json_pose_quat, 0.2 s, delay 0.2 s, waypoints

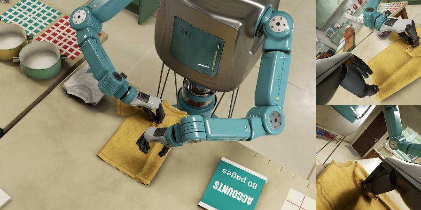R 371 5 812, -12 34 -93, -31 88 36, 0, tips 13 40 125, 18 48 125, 4 50 126. L 548 100 902, 0 0 -100, -18 98 0, 31, tips 15 -24 125, 21 -70 126, 4 -70 125. Base. Camera 1328 477 2166, -57 -29 -77, -54 84 9
{"right": {"position": [0.371, 0.005, 0.812], "rotation": [0.031, 0.168, -0.969, -0.180], "gripper": 0.000, "thumb": [0.013, 0.040, 0.125], "index": [0.018, 0.048, 0.125], "middle": [0.004, 0.050, 0.126]}, "left": {"position": [0.548, 0.100, 0.902], "rotation": [0.000, 0.089, -0.996, 0.002], "gripper": 0.031, "thumb": [0.015, -0.024, 0.125], "index": [0.021, -0.070, 0.126], "middle": [0.004, -0.070, 0.125]}, "base": [0.000, 0.000, 0.000]}

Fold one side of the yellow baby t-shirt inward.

{"right": {"position": [0.372, -0.003, 0.805], "rotation": [0.035, 0.172, -0.962, -0.209], "thumb": [0.018, 0.063, 0.116], "index": [0.020, 0.035, 0.119], "middle": [0.005, 0.042, 0.122]}, "left": {"position": [0.548, 0.100, 0.901], "gripper": 0.032, "thumb": [0.015, -0.023, 0.125]}, "base": [0.000, -0.001, 0.000]}
